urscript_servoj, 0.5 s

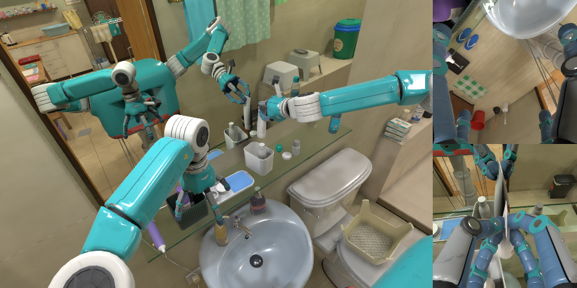R joints 123 64 -112 100 56 -50 -138, 645 -264 239, 90 -8 -43, -37 -67 -64, 6, tips 0 -6 122, 10 0 122, 0 13 123, -9 0 123. L joints 113 39 -79 75 -64 98 -29, 475 90 192, 0 0 -100, 0 -100 0, 126, tips 0 73 123, 73 0 123, 0 -73 123, -73 0 123. Torso joints 605. Camera 103 229 679, 69 -37 -62, -55 -83 -12
servoj([2.1399, 1.1105, -1.9564, 1.7379, 0.9693, -0.8814, -2.4069]) # right
rq_move(244) # right
set_thumb([0.000, -0.006, 0.122]) # right
set_index([0.010, 0.000, 0.122]) # right
set_middle([0.000, 0.013, 0.123]) # right
set_ring([-0.009, 0.000, 0.123]) # right
servoj([1.9657, 0.6836, -1.3820, 1.3104, -1.1233, 1.7179, -0.5063]) # left
rq_move(0) # left
set_thumb([0.000, 0.073, 0.123]) # left
set_index([0.073, 0.000, 0.123]) # left
set_middle([0.000, -0.073, 0.123]) # left
set_ring([-0.073, 0.000, 0.123]) # left
set_torso([0.605])

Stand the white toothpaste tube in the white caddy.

servoj([2.1199, 1.0824, -1.9234, 1.7635, 0.9514, -0.8072, -2.4279]) # right
rq_move(255) # right
set_thumb([0.000, 0.007, 0.114]) # right
set_index([-0.011, 0.003, 0.108]) # right
set_middle([0.000, -0.013, 0.105]) # right
set_ring([0.012, 0.003, 0.109]) # right
servoj([1.9666, 0.6829, -1.3818, 1.3110, -1.1230, 1.7178, -0.5048]) # left
